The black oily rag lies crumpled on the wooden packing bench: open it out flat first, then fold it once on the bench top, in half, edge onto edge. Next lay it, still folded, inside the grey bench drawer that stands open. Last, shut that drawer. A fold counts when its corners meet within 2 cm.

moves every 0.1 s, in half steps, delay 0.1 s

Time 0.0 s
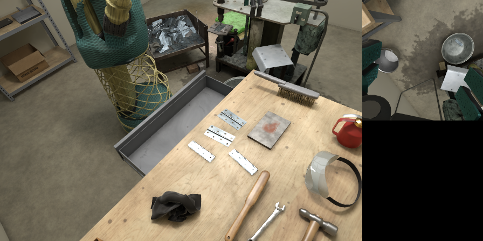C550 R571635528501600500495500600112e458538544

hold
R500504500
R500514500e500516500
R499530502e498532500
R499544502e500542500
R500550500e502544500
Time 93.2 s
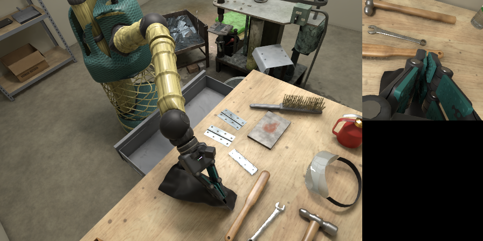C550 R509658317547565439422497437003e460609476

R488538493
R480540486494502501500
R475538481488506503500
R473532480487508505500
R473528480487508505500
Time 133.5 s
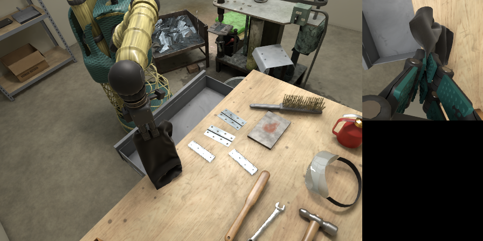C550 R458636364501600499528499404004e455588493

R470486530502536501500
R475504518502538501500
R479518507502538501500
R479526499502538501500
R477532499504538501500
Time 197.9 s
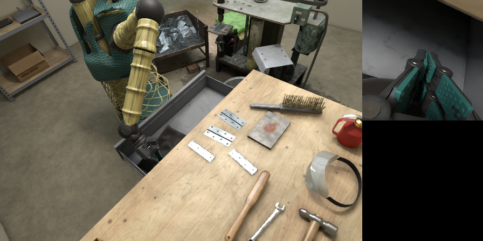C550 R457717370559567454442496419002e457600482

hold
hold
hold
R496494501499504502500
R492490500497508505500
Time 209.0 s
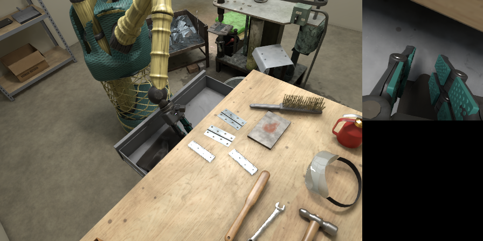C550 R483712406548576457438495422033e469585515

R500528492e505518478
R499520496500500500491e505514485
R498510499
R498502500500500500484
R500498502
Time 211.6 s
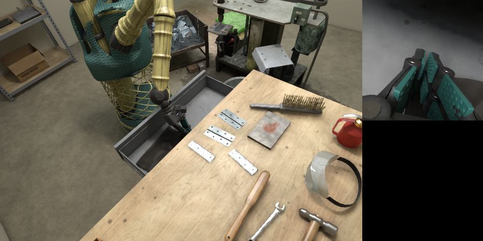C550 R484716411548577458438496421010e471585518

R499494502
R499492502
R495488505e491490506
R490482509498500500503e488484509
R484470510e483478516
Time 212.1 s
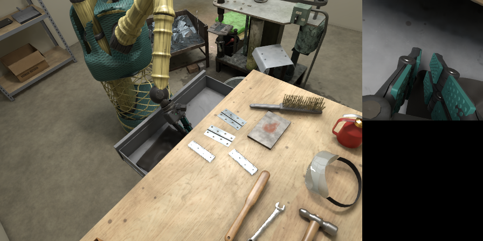C550 R484714412548577458438496421016e470584519

R477460507500502500504e480474519
R465464483496506499500e483484506
R457472455491510496503
R451482431488512494500
R448486418485514495503
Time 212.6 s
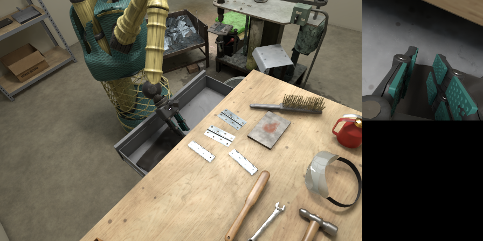C550 R476706408548575453435494424027e466580520

R449492413485514495500
R451498411489512496500e494528440
R451504411493508497500e479526429
R451510413e472526424
R456512418e473530426
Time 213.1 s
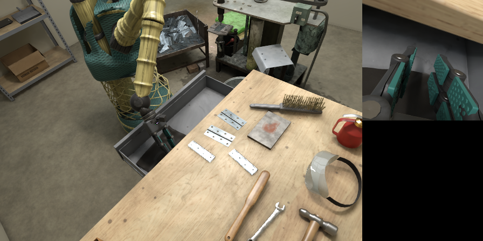C550 R460705382545568441427490432030e462588501

R462514425e474530432
R471516437e479530443
R482518451e485528454
R495518468e493524469
R504514483e500518482
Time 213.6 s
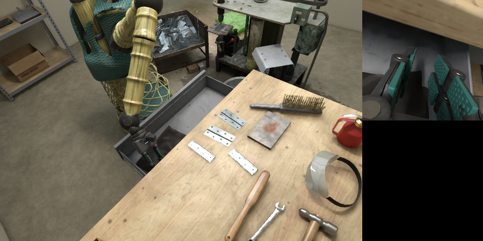C550 R453709365545568441427490432030e457594488

R505506495e502510491
hold
R499494506
hold
hold
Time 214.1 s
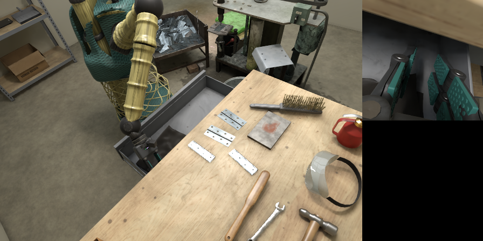C550 R453712362544567441427489433030e457595487

hold
R501498504
R501500504
hold
hold
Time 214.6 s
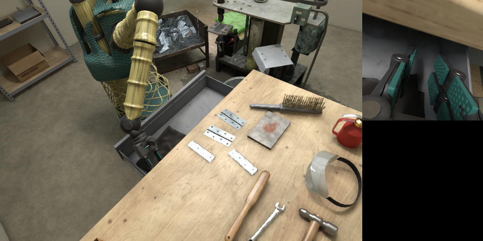C550 R454711364544567441427489433030e457595487

hold
hold
R502510500
R502512501
R503516503
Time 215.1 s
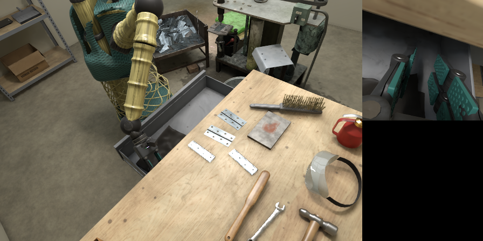C550 R454713363544567441427489433030e457597485

R503518503
R503516503
R503512503498500500493
R499506504
R499502502500500500486
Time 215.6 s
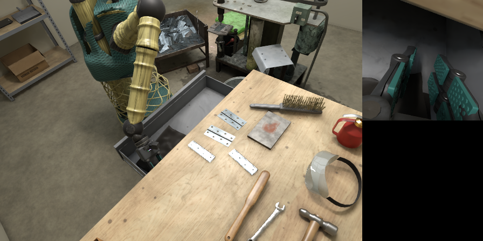C550 R455718363544567440427489433023e459599484

hold
R502498500500500500494
hold
R499500502500500500495
hold
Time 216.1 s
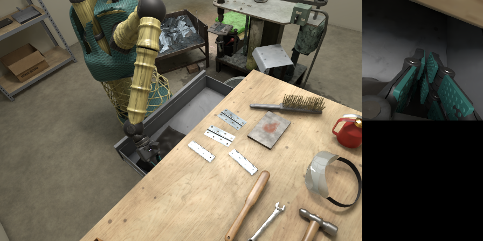C550 R455718363544567441427489433007e459600484

hold
hold
hold
R500500498
R499502496
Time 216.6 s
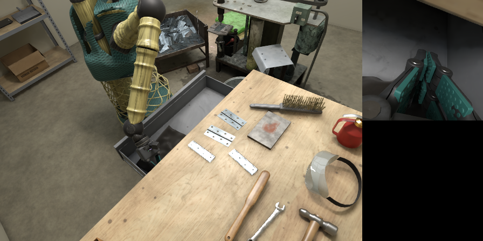C550 R455718363544567441427489433002e459600483

hold
hold
R500500500
hold
R498496500e492494500
R495486503
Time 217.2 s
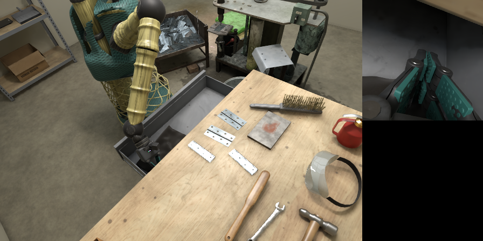C550 R455718362544567441427489433002e459601483

R490476509
R483470514498502500500
R474474522499506502500
R466482529499508502500
R464490531497508503500
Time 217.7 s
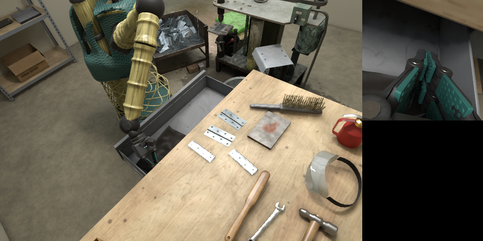C550 R450713365542567439425488435002e458596487

R464498529497510505500e508500508
R473506518e505506497
R486518503500504502500e505516485
R497524488e501522479
R507522478e500518484
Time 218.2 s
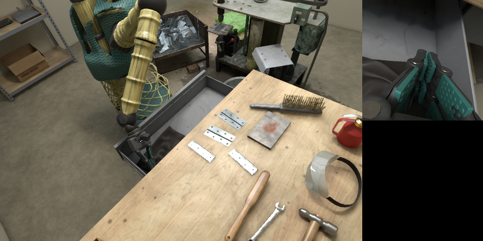C550 R443714370537567436422485439002e460596489

R514510480e501512487
R514500489e501506494
R509496496
hold
hold
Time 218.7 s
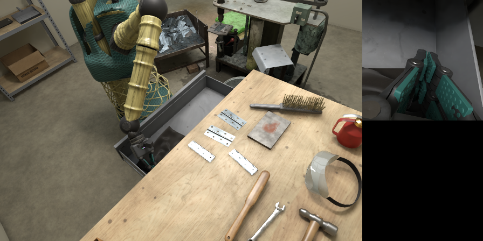C550 R446717365537568436422485439002e461598487

hold
hold
hold
hold
R500508498
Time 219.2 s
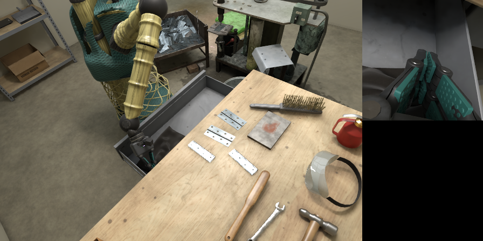C550 R446716366537567436422485439002e461598487

R501508496
hold
hold
hold
hold
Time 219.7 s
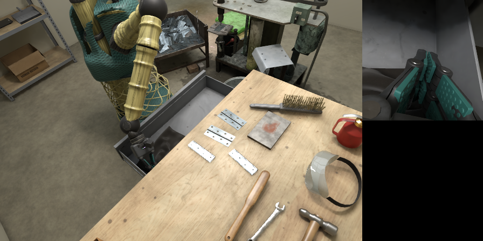C550 R446718365537568436422485439002e461599486

R499494506498500500510
R499494504498500500514
R499494502
R499494502
R497492503
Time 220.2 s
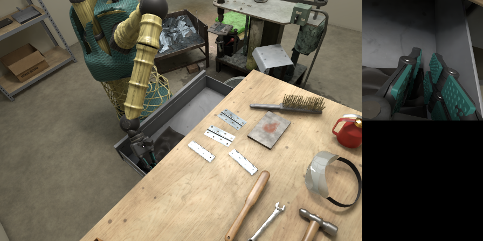C550 R446716366537567435422485440016e461598487

R497486503500500500503
R496476507
R493466512502500500500
R490458521504498501500e481462523
R489456531509496504500
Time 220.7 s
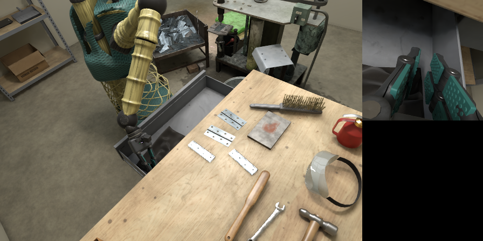C550 R444710368537568436422485439019e460595490

R487458542516494507500
R485458549520492508500
R484462547520492508500
R486470538518494506500
R492482527513494505500
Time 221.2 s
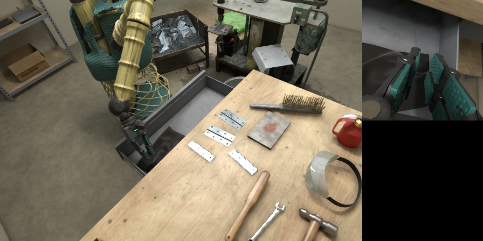C550 R440699379536578449427490433019e455584499

R493492516509496504500
R496496509507498503500
hold
hold
hold
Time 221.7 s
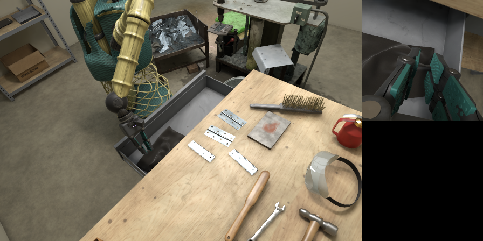C550 R439697382535582455428493431019e456583501

hold
R500498502
R501494504
R501494504
R500496502
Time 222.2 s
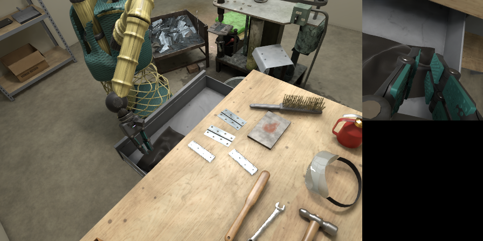C550 R439697383535582455428493431019e456583501

hold
hold
R513500511500500500504
R530500522502498501510
R547502534507498503500
R557504544509498504507e536502539
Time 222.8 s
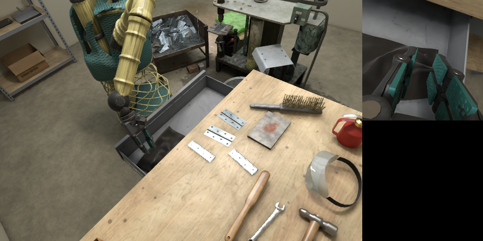C550 R443697385535583456429493430029e458583504

R570508554510498506500e542504550
R582508561512496506506e548508557
R584508563513496505500e552514558
R580508560513496503505
R569508552511496504500
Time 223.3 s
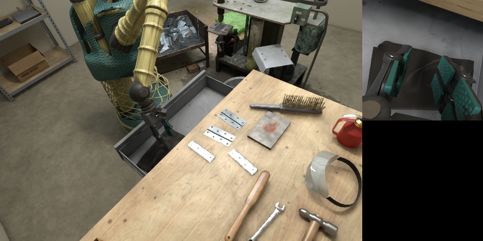C550 R462699399532588465431497428043e471585518

R557506544509496504500
R543502533507498503500
R528502522
R515498511502500500500
R505498503502500500503
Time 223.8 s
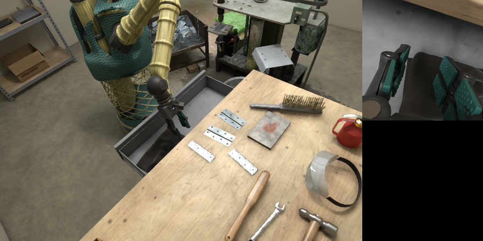C550 R477701410530591472432500426048e479588528

hold
R498500500
hold
hold
hold
hold
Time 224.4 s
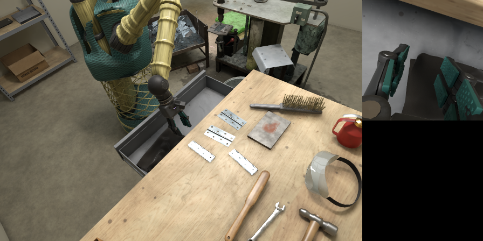C550 R477701410530591473432501426051e479588528

hold
hold
R498500499
hold
R498498500
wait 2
R504508491498500499488
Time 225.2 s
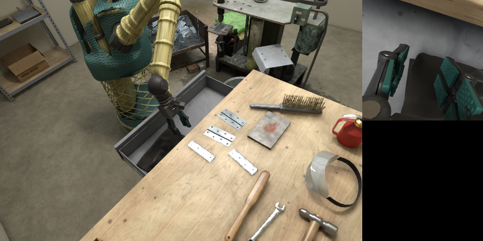C550 R477701410530591473432501426051e479588528

R508520480495500497467
R511532467494500493500
R513540460494500491470
R513542458492500492500
R512540464492500494500
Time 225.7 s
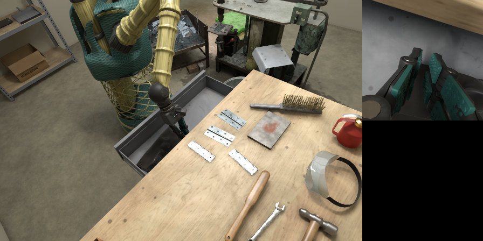C550 R480709402535589469432501426000e477592517

R507532478495500495500
R503526493
hold
R499502502
hold
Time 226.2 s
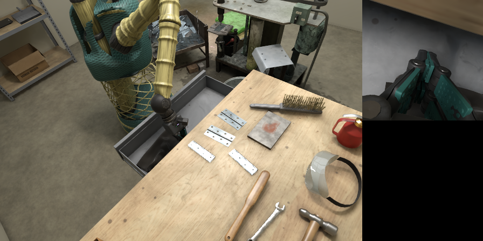C550 R481716398537587467433500426000e477594512

hold
hold
R500502502
R500508502
R500510500
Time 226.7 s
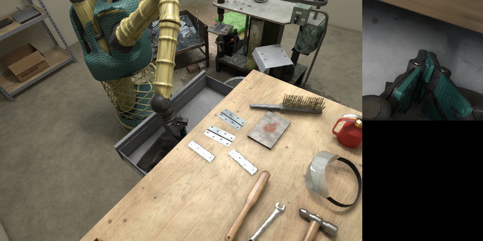C550 R481717398537587467433500426000e477594512

R500508500
R500506502
R499508502
R498508500
R500508500
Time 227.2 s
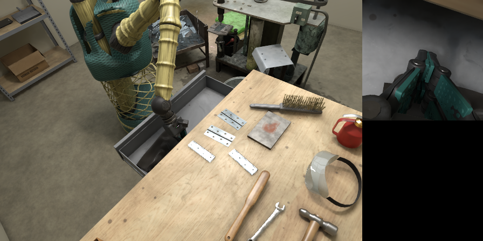C550 R481720398537587467433500426000e477595510

R500508502
R500498502
hold
hold
hold
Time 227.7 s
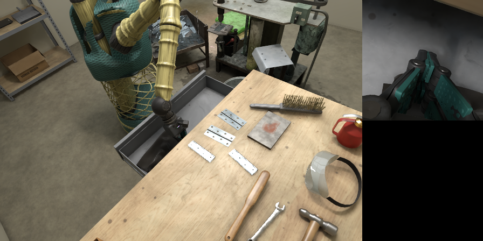C550 R481720398537587467433500426000e477596510

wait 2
R499500504
R498500511
R497498513
R496498511
R499500506
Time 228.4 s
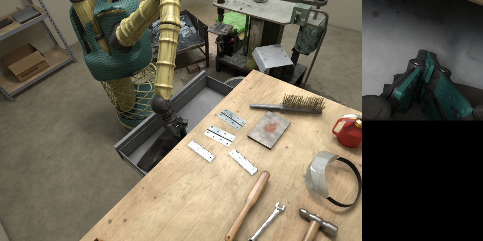C550 R481720400537587467433500426000e477595511

hold
hold
hold
R499488502
R497478505500500500510
R494470510502500501509
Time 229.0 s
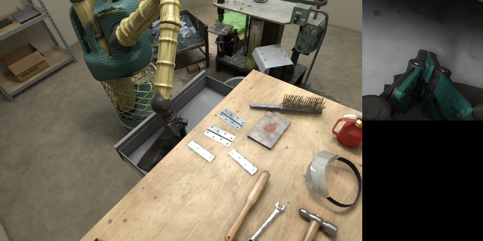C550 R481718400537587467433500426000e477594513

R491466516503500503521
R488460527503500505500
R486452536506500507527
R484450537506500507500
R485456532506500507508
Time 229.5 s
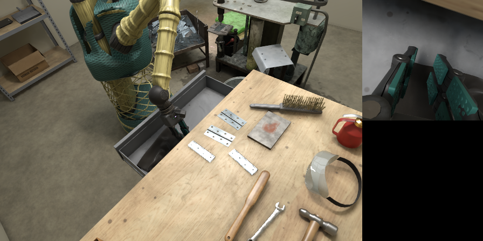C550 R478709406534589469433500426036e478590521

R489468525506500507500
R493476516
R496488509502500501500
R497496503
hold
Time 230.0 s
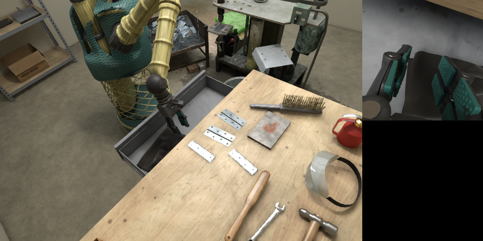C550 R475701412530591473432500426044e479588529

hold
hold
hold
R502500501500496500500
R502502501500492498500
R502502500500488498500
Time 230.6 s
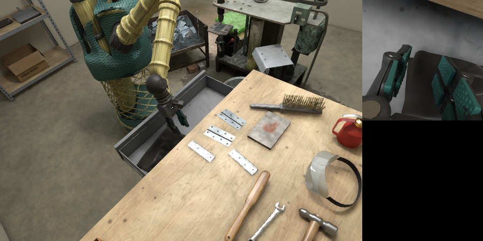C550 R476701412530591473434500425044e478587528

R502502500500484498497
R506504499500480498500
R506508501499476496500
R506508501501472496500
R506508499501468496500
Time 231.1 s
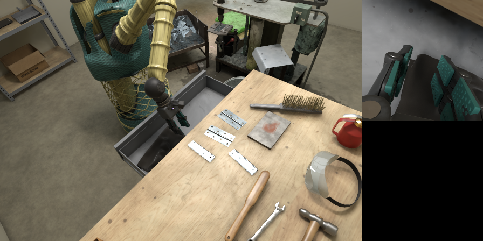C550 R477703411536591478447501415041e474585523

R508508498499466496500
R508510500499464496497e461490456
R508510500499464496500e461492454
R508510498501464494500e467498456
R508510498501464494500e474504457
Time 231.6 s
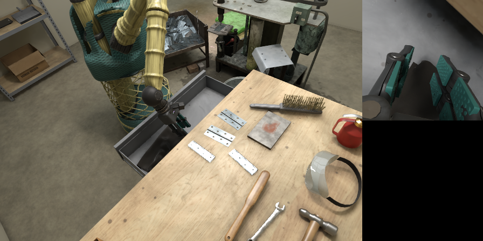C550 R479706411544589491477502403038e464582512

R508510500501464496497e474504459
R506508501499466496500
R506508499499466494500
R508510500501464494500
R508510498501464496497
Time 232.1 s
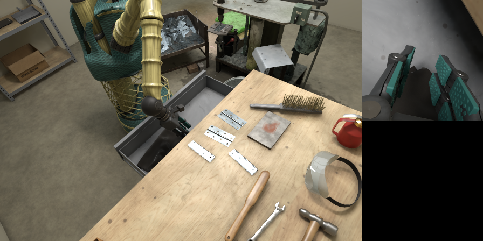C550 R481709410549587507510502401035e457584501

R506510499499466496500
R504508501499468496500
R504506501499472496500
R504506501499476496500
R504506501501480498500
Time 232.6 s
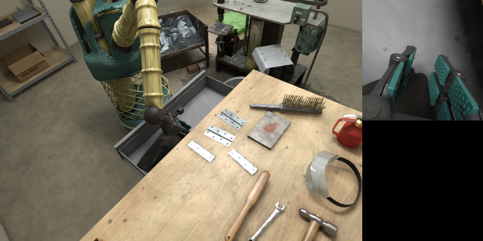C550 R483712410547585523543500410032e453588491

R502508500501486498500
R502516500500492498500
R502526501
R502526501
R500520502500500500491
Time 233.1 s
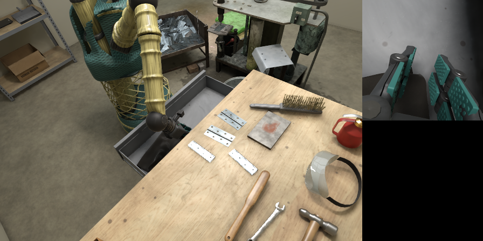C550 R484717410546585527551500414032e453592486

R499510502
R497502505500502500484
R497498507
R497496507498500500493
R497496507
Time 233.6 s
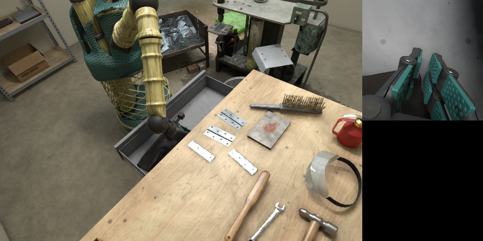C550 R483719410546585527551500414015e453592486

R497498507500500500495
R497500507
R497500505
hold
hold
